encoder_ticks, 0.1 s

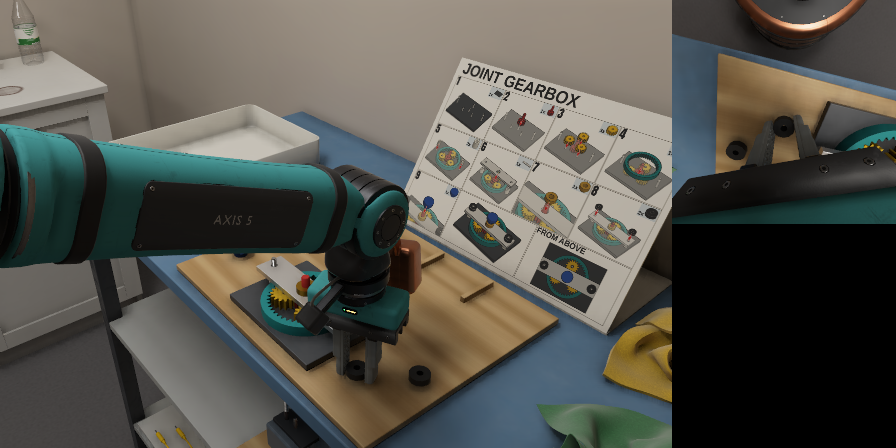R joints 11 -15 128 0 67 -22, 465 -80 26, 0 0 -100, -19 98 0, 27. Camera -35 -408 591, 70 50 -51, 58 -81 -1
2175,1875,3509,2049,2806,1794,27

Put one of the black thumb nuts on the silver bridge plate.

2175,1874,3507,2049,2811,1791,17
